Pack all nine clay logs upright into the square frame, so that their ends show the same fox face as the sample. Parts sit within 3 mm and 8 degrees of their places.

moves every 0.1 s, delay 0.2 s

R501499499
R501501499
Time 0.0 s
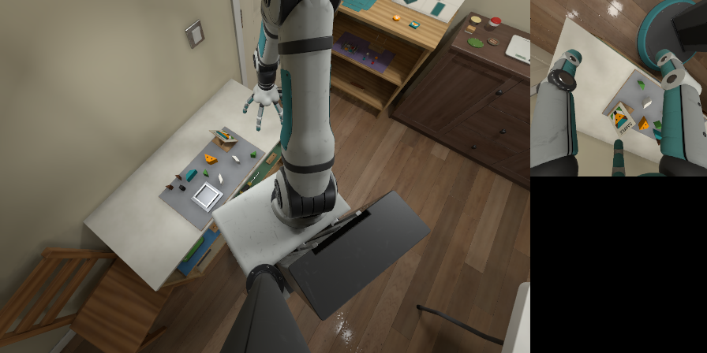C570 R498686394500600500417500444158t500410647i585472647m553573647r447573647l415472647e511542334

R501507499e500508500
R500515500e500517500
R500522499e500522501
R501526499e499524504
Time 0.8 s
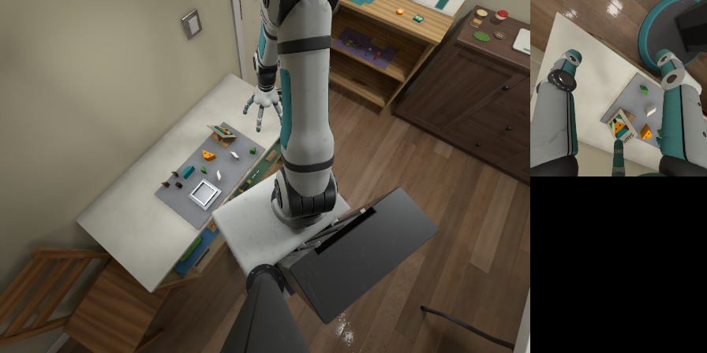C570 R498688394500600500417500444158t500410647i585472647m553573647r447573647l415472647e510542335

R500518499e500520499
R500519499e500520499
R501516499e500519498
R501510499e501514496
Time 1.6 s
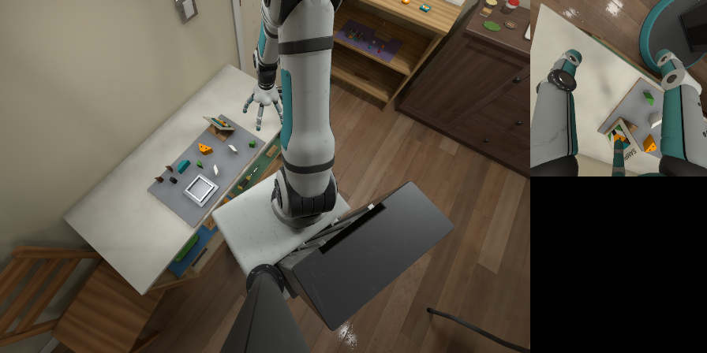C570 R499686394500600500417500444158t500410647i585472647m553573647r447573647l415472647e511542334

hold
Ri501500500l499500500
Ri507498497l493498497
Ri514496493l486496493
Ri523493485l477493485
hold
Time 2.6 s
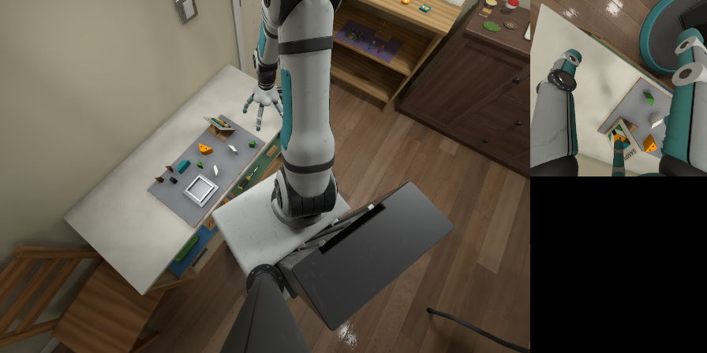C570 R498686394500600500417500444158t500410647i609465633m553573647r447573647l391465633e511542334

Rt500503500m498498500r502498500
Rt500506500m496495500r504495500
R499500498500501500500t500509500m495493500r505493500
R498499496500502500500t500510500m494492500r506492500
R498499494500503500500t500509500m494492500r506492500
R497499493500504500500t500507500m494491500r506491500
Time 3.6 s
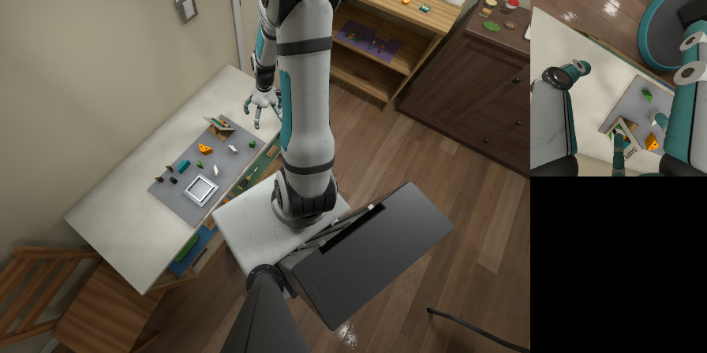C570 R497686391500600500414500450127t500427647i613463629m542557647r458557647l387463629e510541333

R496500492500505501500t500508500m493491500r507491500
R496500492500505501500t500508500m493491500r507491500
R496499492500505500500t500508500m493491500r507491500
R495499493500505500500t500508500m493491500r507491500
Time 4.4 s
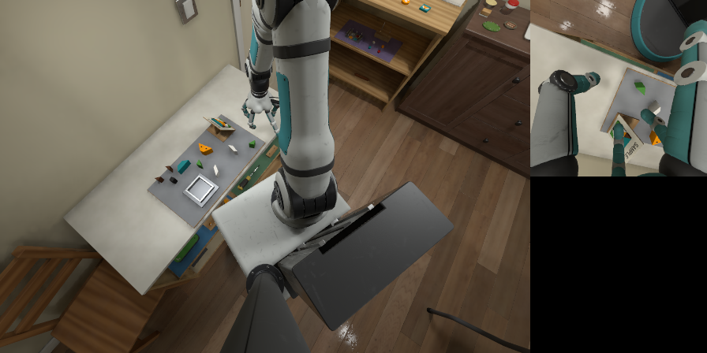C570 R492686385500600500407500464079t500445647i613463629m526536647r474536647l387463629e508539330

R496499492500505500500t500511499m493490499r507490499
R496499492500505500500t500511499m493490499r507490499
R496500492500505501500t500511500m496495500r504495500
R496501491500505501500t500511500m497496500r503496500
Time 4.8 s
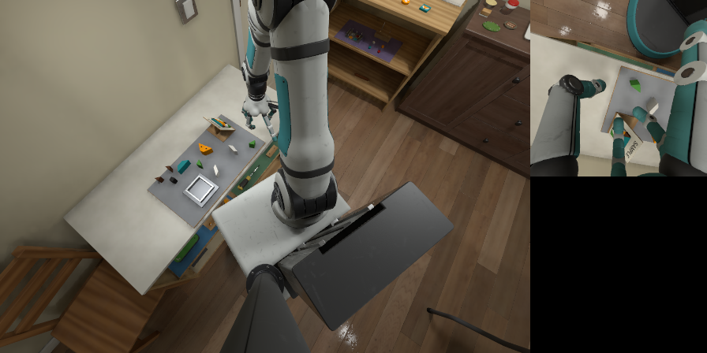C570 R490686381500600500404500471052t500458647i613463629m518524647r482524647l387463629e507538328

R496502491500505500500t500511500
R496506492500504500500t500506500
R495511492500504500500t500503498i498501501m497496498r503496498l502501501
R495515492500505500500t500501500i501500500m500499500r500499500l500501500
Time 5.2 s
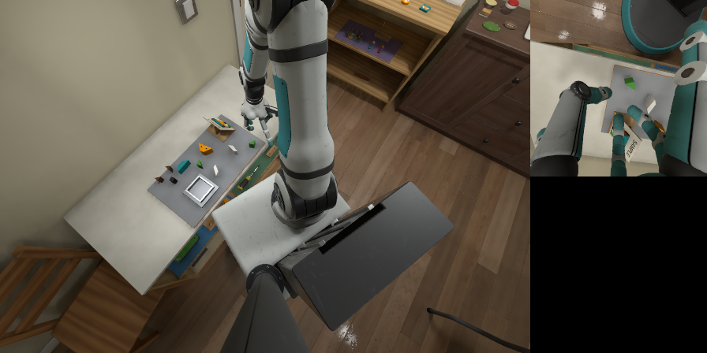C570 R488687378500600500402500478034t500470647i613463629m513518647r487518647l387463629e506538327

R496518492500505500500t500504500l499500499
R496520492500505500500t500502500i501500500m499499500r501499500l499500500
R496520492500505500500t500499500i500500501m500501500r500501500l499499500
R497519492501505501500t500502500
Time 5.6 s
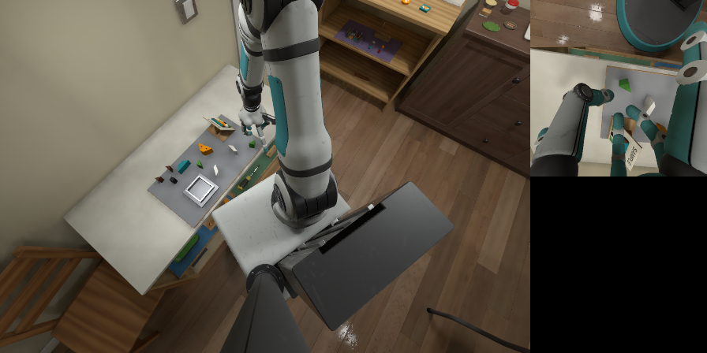C570 R486693375500600500401500486027t500476646i613463629m512516646r488516646l388464629e503541330

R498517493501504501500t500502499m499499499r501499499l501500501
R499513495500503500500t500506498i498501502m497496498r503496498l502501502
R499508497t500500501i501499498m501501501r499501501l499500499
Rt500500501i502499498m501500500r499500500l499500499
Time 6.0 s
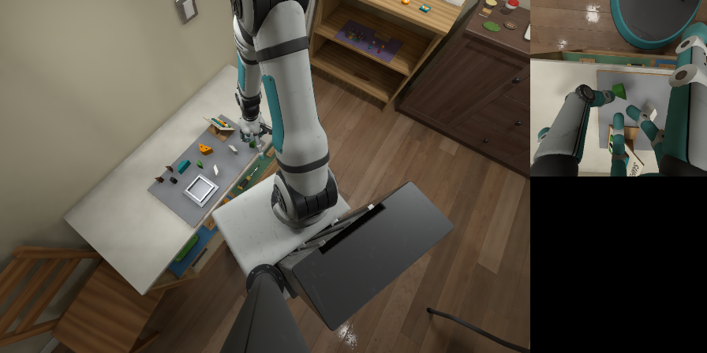C570 R484701372500600500400500492026t500477646i612464630m512517646r488517646l388463630e499545336

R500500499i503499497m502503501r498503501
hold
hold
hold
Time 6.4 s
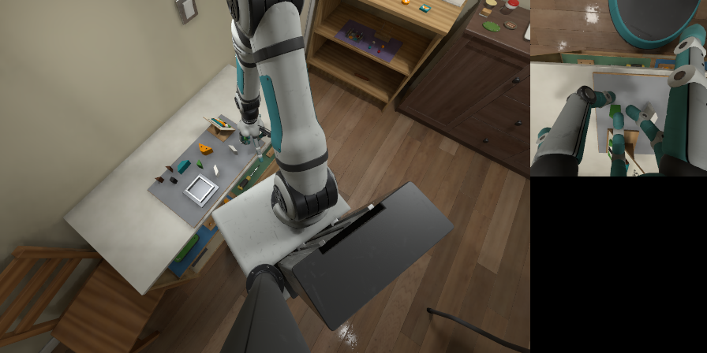C570 R483705371500600500400500494024t500479646i611464631m512516646r488516646l388464630e498547337

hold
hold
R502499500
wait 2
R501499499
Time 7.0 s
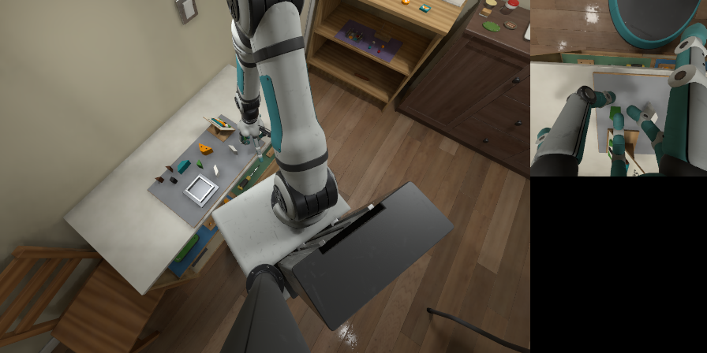C570 R484705371500600500400500494026t500479646i611464631m512517646r488517646l387464629e498547337

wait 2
R499499501500503500500
R495499503500506500500
R487499509500514500500
R480499514500522500500
R478499515500523500500
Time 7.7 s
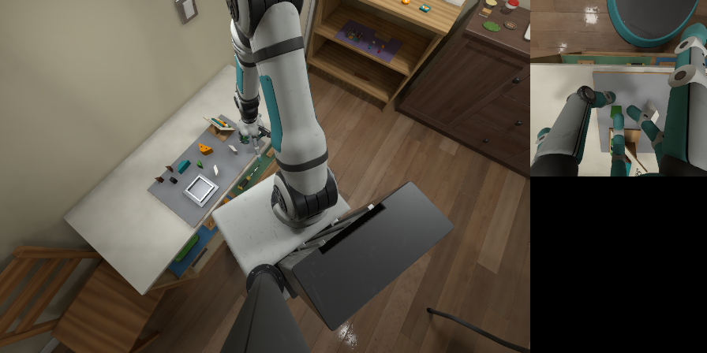C570 R482704371500600500400500499026t500479646i611464631m512517646r488517646l387464629e498547337

R480499513500520501500
R488499508500513501500
R496500503
R500500501501501500500
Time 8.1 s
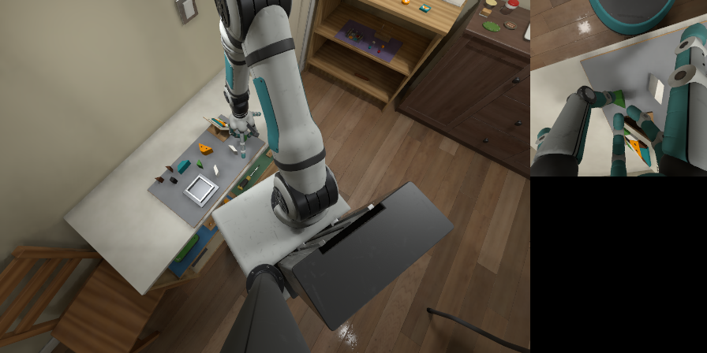C570 R473704377500600500405500531026t500479646i611464631m512517646r488517646l387464629e493550338

R501499500
hold
hold
R501501500
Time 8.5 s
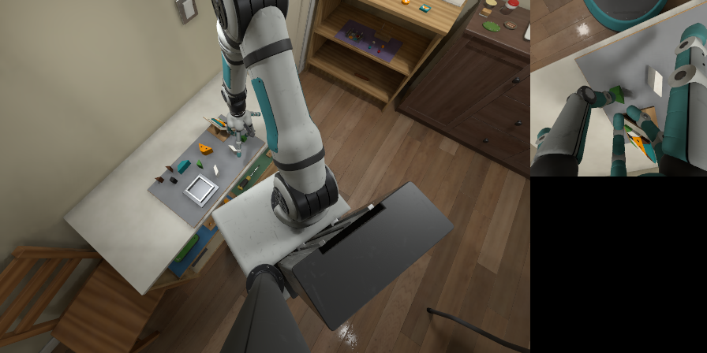C570 R472705378500600501406500535026t500479646i611464631m512517646r488517646l387464629e493550338

R501503499500499500500
R502507499500498500500
R502512499500497500500
R501514499
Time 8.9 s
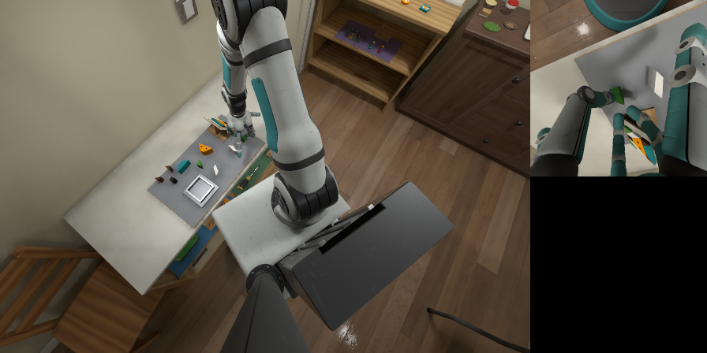C570 R472706378500600501406500534026t500479646i611464631m512517646r488517646l387464629e492551339

R501513500500499501500
R501508500
R501503500500500500500
R501501499
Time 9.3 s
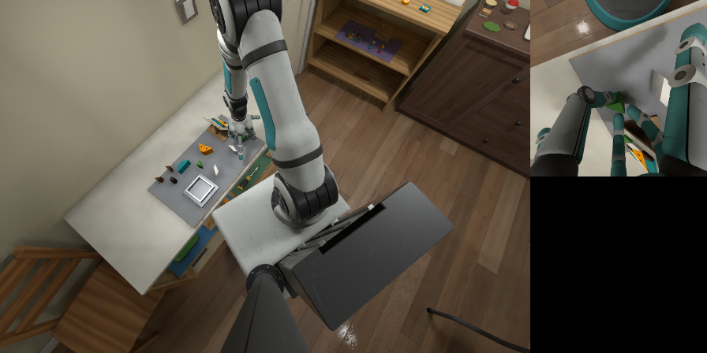C570 R472711378500600500405500532026t500479646i611464631m512517646r488517646l387464629e491555342

hold
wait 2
Rt500502500m498498500r502498500
Rt500504500m498496500r502496500
Rm498496500r502496500
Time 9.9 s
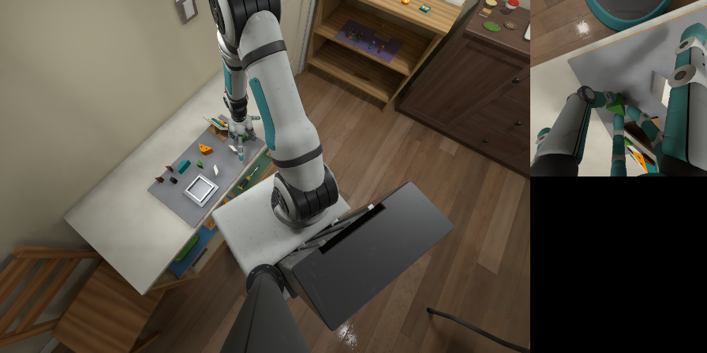C570 R472712378500600500405500532026t500479646i611464631m512517646r488517646l387464629e490556343

Rt500504500m497496500r503496500
Rt500504500m497496500r503496500
Rt500504500m497496500r503496500
Rt500501499m499499499r501499499
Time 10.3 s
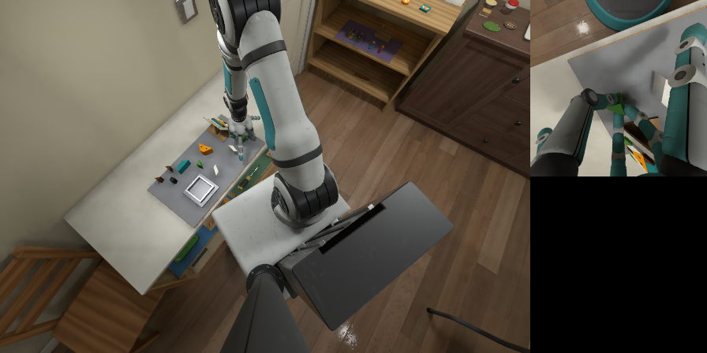C570 R472712378500600500405500532017t500484646i611464631m510513647r490513647l387464629e490555343

Rt500504497i500500499m497496497r503496497l503501502
Rt500507495i497501503m495494495r505494495l506502505
Rt500508496i494502505l506502505
R501499500i494502505r505494496l506502505
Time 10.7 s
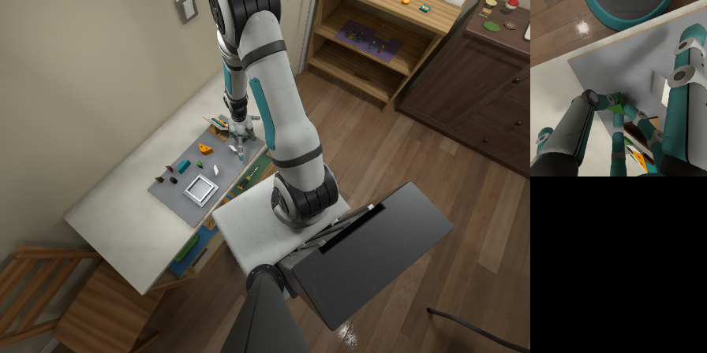C570 R472712378500600500405500532015t500484646i611464631m510512647r490513647l388464630e490555343

R500496499i494502505l506502505
R499492496i494502504l506502504
R494483487500501500500i496501503l506502504
R486471475500502500500m495495496l507502504
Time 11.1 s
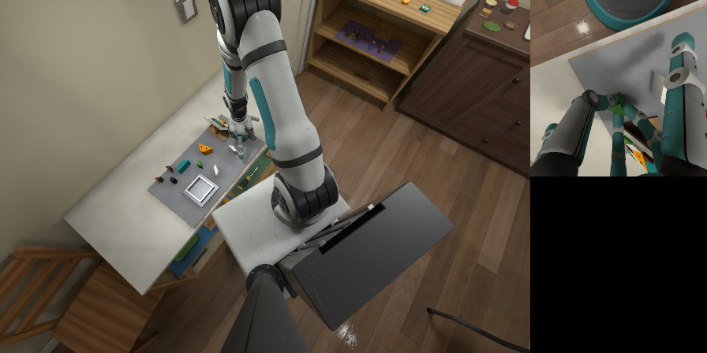C570 R472711378500600500405500532014t500485646i603467638m509511646r491512646l396467637e491555343

R478469463500503500500l507502504
R472478454500504500500l507502504
R468488450499504500500m494496497l506502503
R467495449499504500500l506502503
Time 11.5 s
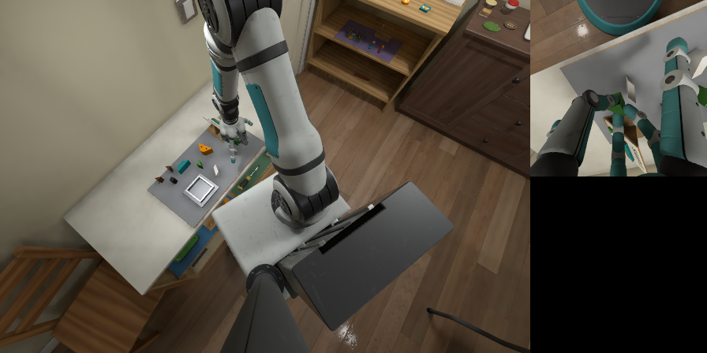C570 R464700365500600501406500535013t500485646i599468640m509511646r491512646l404469642e489546332

R468499449499504500500
R468501449499504501500
R469502449499504501500
R469502448499505501500
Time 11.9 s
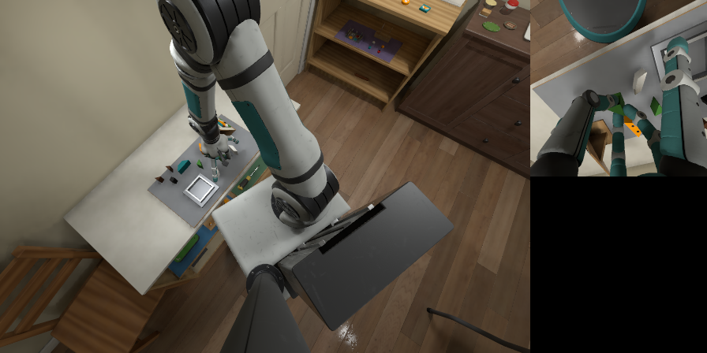C570 R450699343501600501409501541014t500485646i600467640m509512646r490512646l410471645e482542319

R469504449499505501500
R470507451499504501500
R475508458499503500500
R483507470499502500500
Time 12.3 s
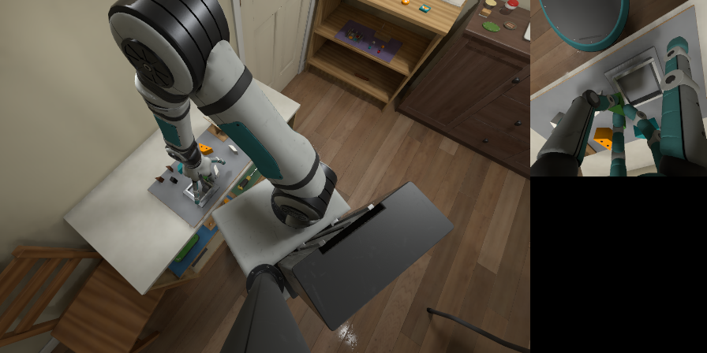C570 R438700323501600501412500547014t500486646i600467640m509512646r490512646l411471645e473543307

R490504483
R497502493
R500500498r506494496
hold
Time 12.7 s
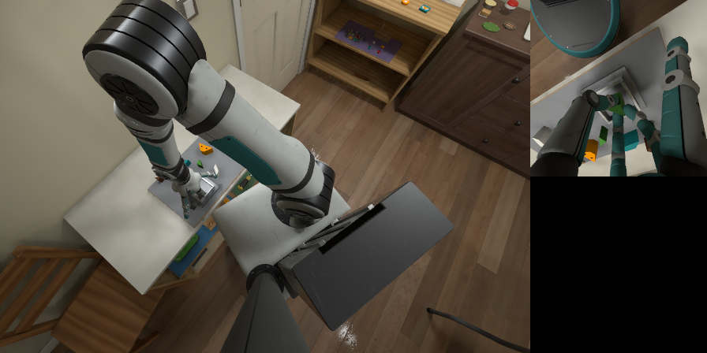C570 R430703310501600500413501550013t500486646i600467640m509512646r490512646l411471645e467546300

hold
hold
hold
R502499499500498500500
R502499497501494500500
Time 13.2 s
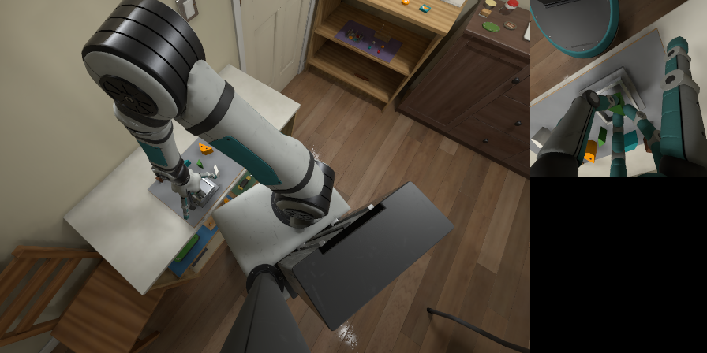C570 R429703309501600500413501550014t500486646i600467640m509512646r490512646l411471645e466546299

R502499496501492499500
R502499496501492499500
R502500497501493499500
R502500498501496499500
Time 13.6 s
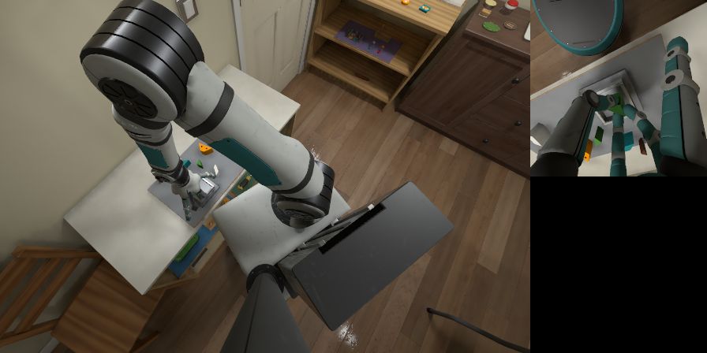C570 R430703308502600501410501543014t500486646i600467640m509512646r490512646l411471645e466546299

Rm494496497r507494496
R501499500
hold
hold
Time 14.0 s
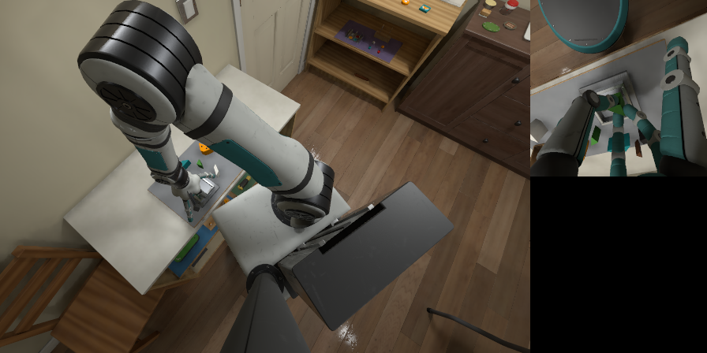C570 R430703307503600502407502537014t500486646i600467640m509512646r490512647l411471645e466546298

R501501500
R502504500
R502506500
R501507499
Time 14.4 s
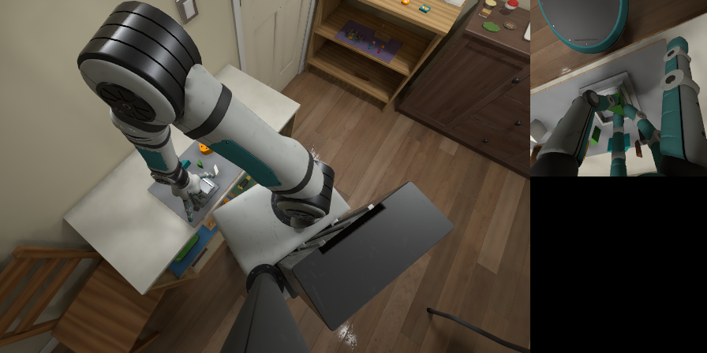C570 R430704308503600502407502537014t500486646i600467640m509512647r491512647l411471645e466546298

R501507498
R501505498t500506497m493496496r507494495
R501504498
R502504497
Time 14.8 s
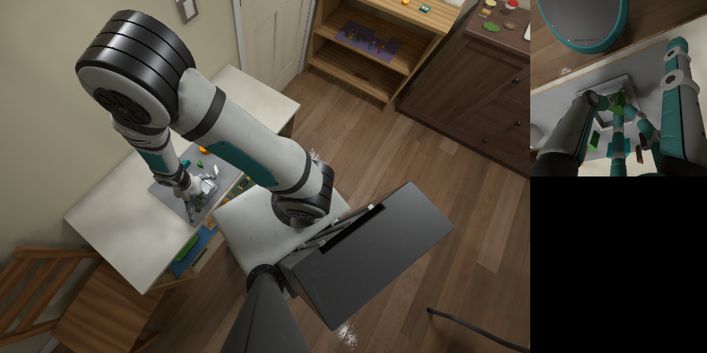C570 R430707307503600502407502537014t500486646i600467640m509512647r491512647l411471645e463549298

R502504497
R502503498
R501502499
R501502500
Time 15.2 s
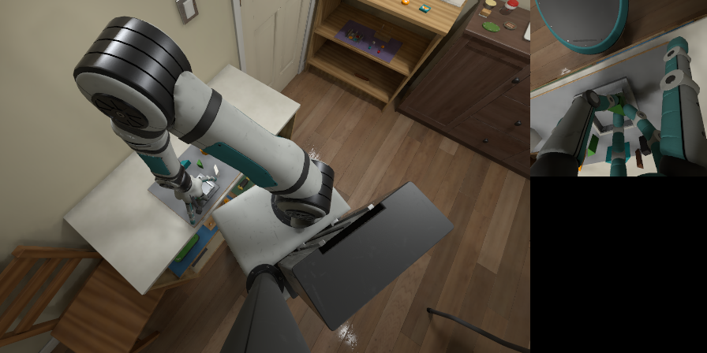C570 R431709306503600502407502537013t500486646i600467640m509512646r491512646l411471645e461550298

hold
R501501499
hold
hold
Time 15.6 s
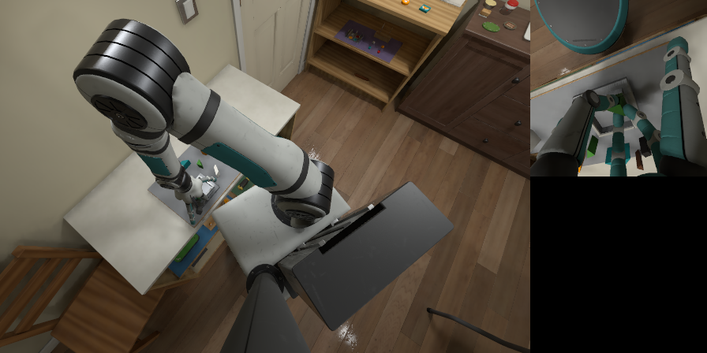C570 R430710306503600502407502537013t500486646i600467640m509512646r491512646l411471645e461551298

R501499500
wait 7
Rm494497497
Rt500503499m497499499r504497498
R502501500t500499500m500501500r500500501
Rr500501500
Rm500501500r500501500
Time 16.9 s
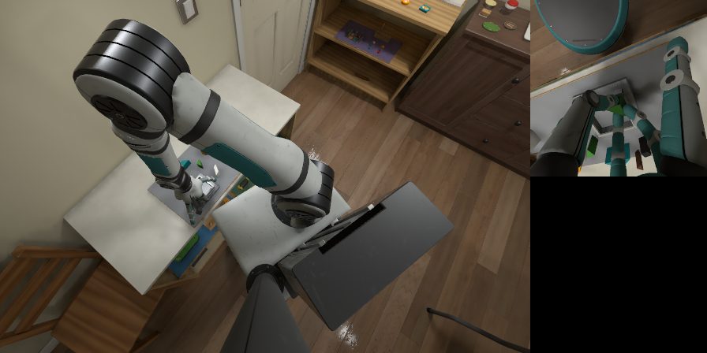C570 R430710306503600502407502537014t500485646i600467640m509512646r490512646l411471645e461551298

Rt500499500m501501500r500501499
Rt500498500m501502500r500501499
Rt500497500m502503500r499502500
Rm501502500r499503500
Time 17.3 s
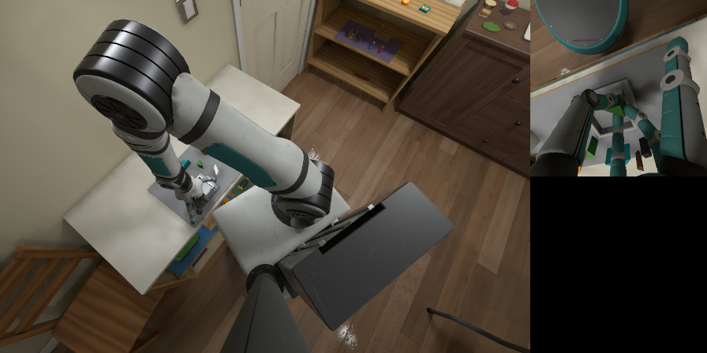C570 R431710306503600502407502537017t500484646i600467640m510513646r489513647l411471645e461551298

Ri501500499r499502500l498499499
Rt500499500i506498495m500501500l489496494
Ri509497493l487496492
Ri509497493m501501500l487496492
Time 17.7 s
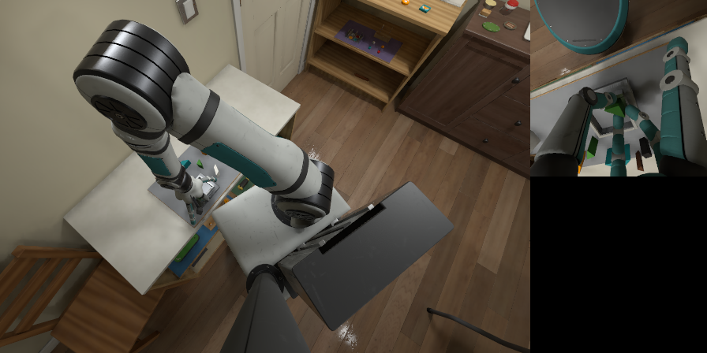C570 R431710306503600502407502537022t500481646i600467640m511515646r488516646l411471645e460551298

Rl488496492
Rt500499500i504499496l491497494
Ri506498495l492497494
hold
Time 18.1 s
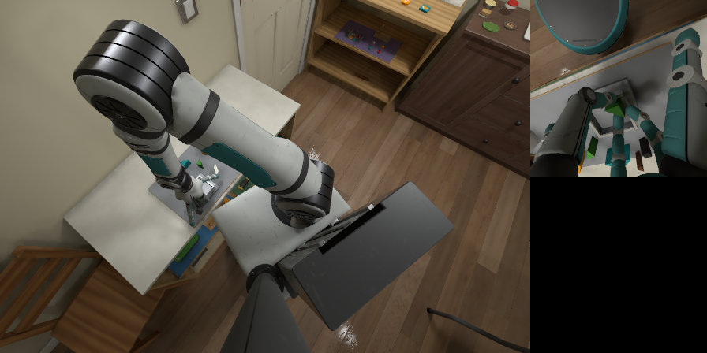C570 R431710306503600502407502537023t500481646i607465634m512516646r488516646l393465634e460551298

hold
R501496500l498499498
R501491500
R501481503500498500500
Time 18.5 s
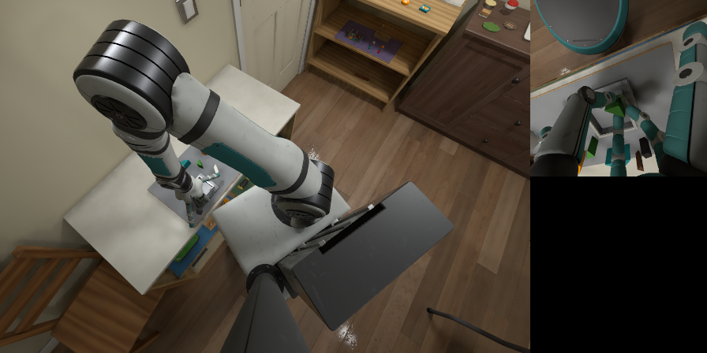C570 R431710306503600502407502537024t500480646i612463630m512516646r488516646l389464631e461551298

R500470509500494500500l499500499
R499471519501488501500
R497480531502481501500
R496491542502474501500l498500498
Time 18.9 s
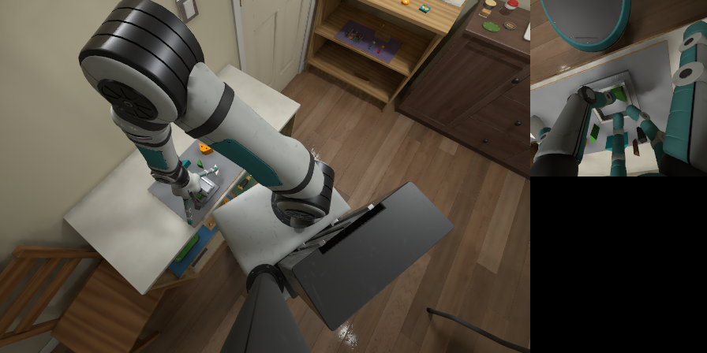C570 R430701309502600502405501531024t500480646i612463630m512516646r488516646l388463630e467546298

R496500550503470501500
R496508552504469501500
R496515549504470501500l497499497
R497516539504475501500
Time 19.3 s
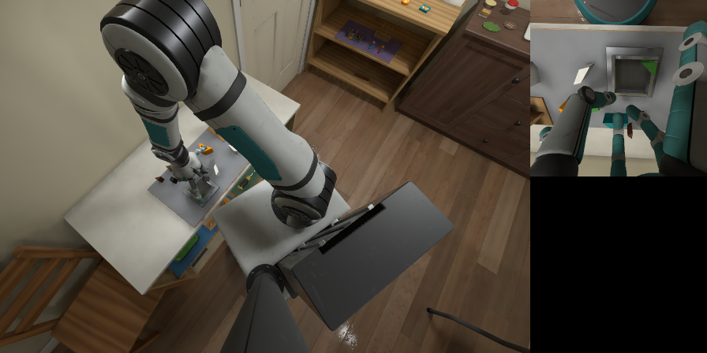C570 R428698326499600505400499497024t500480646i612463630m512516646r488516646l389464631e471544305

R498513527503483500500
R499508515502490500500l498499498
R500503507
hold
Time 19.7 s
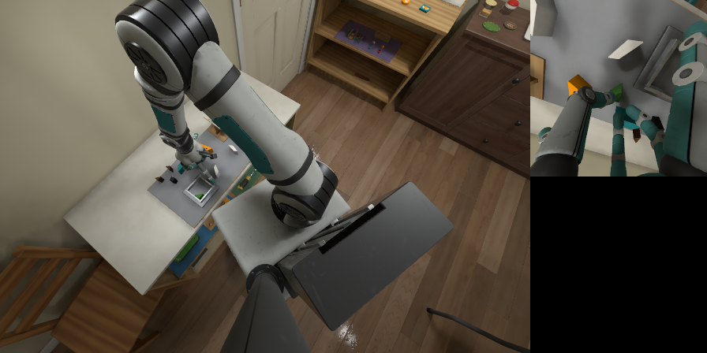C570 R426704343496600509408500460024t500480646i612463630m512516646r488516646l388464630e468550315

hold
hold
R502500500
R502502501
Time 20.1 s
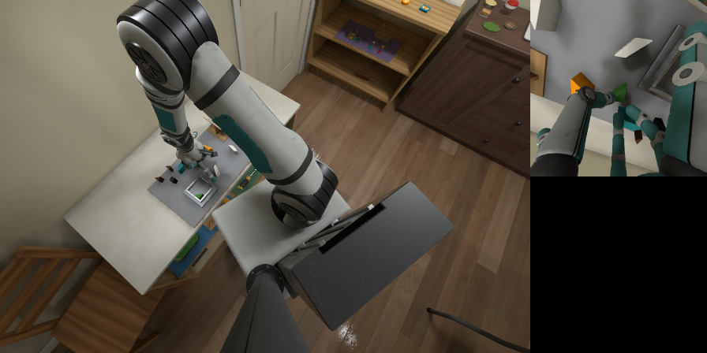C570 R426705345496599509410500457024t500480646i612463630m512516646r488516646l387463629e467551316

R502506501500501500500
R501510501
R501512501500501500500
R500512500
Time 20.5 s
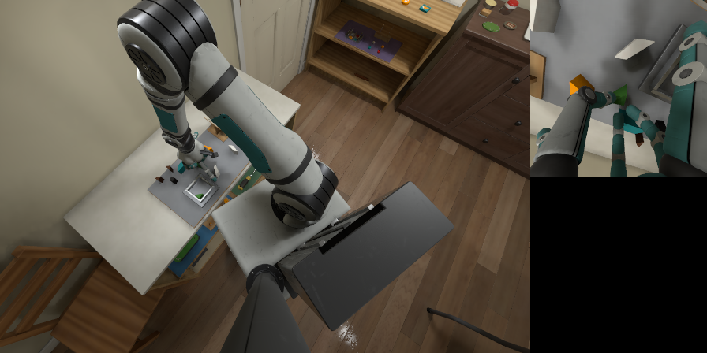C570 R426708345496599509409500458024t500480646i612463630m512516646r488516646l387463629e466552317

R500508500
R501504499
hold
hold
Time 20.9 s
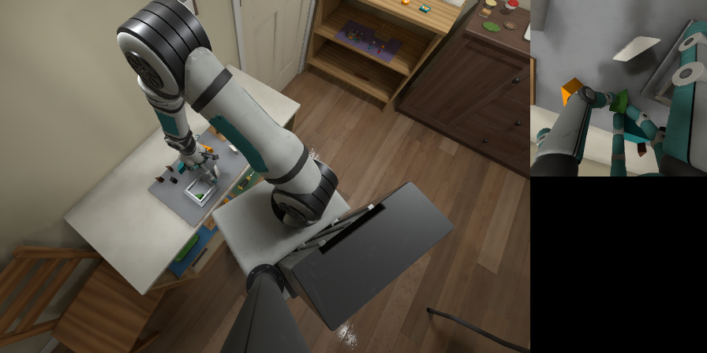C570 R426712345496599509409500459024t500480646i612463630m512516646r488516646l387463629e464556319

hold
Rt500502500m498498500r502498500
Rt500504500m497497500r503497500
Rm497497500r503497500
Rt500504500m497496500r503496500
Rt500504501m497496500r503496500
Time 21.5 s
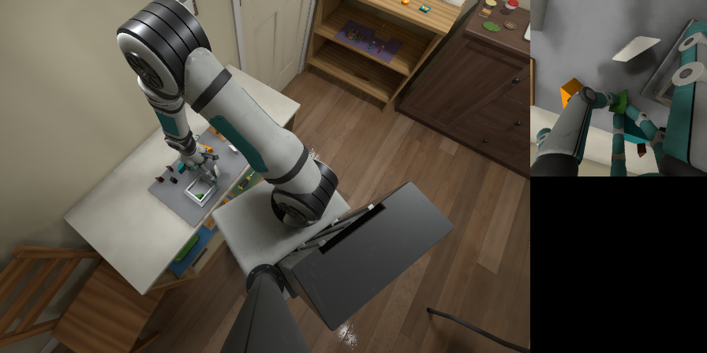C570 R426712345496599509409500459020t500482646i612463630m511515646r489515646l387463629e463556319

Rt500504501m497496500r503496500
Rt500499500m500500499r503496500
Rt500503498m498497498r502497498l501500501
Rt500507496i497501503m496495496r503496496l503501503
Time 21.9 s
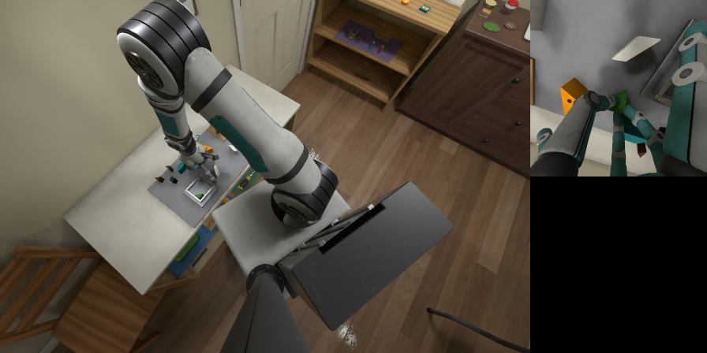C570 R426712345496599509409500459013t500485647i612463630m509512647r492511647l387463629e463556319

Ri494502505l507502506
Rl508502507
Ri494502505l507502505
Rt500505497i494502505l506502505
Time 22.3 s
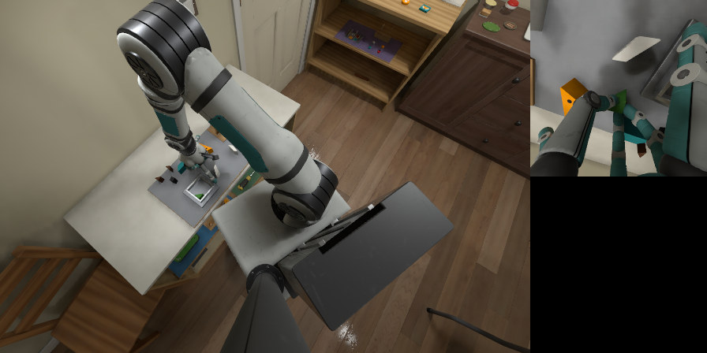C570 R426712345496599509409500459011t500486647i610464632m508511646r492511646l390464632e463556319

Ri494502505l506502504
Ri494502504l506502504
R502496500500502501500
R502492499500504501500m497495498l504502503
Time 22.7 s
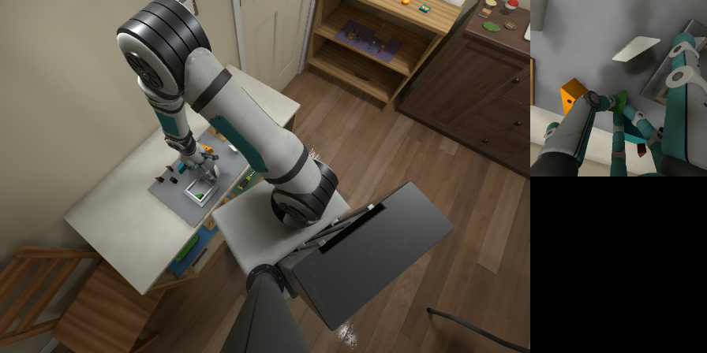C570 R426712345496599509409500459011t500486646i603466638m508511646r492511646l398466638e463556319

R503485496499511501500t500506497i496501502l504502502
R504476492498522502500i495502503
R505475490497533503500
R506482489496542503500t500507496i495502503m496494496r504495497l504501502
